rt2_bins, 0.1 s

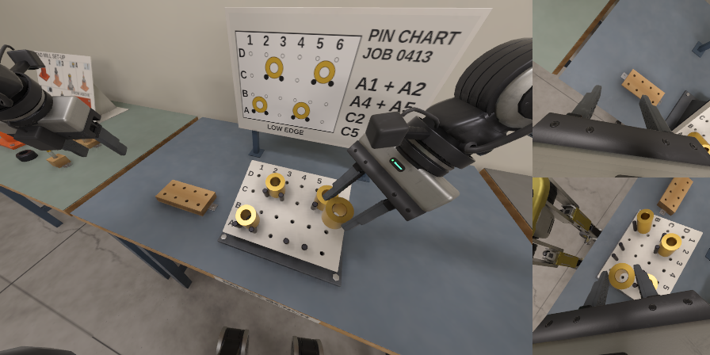R 304 -93 199, -1 45 -89, 84 49 24, 43. L 388 380 220, 43 8 -90, 18 -98 0, 68. Base. Head 6 44. Camera 122 8 433, 71 7 -70, 10 -99 0

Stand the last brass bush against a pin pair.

0 124 142 121 125 126 135 178 128 128 128 128 128 128 98 128 128 128 128 128
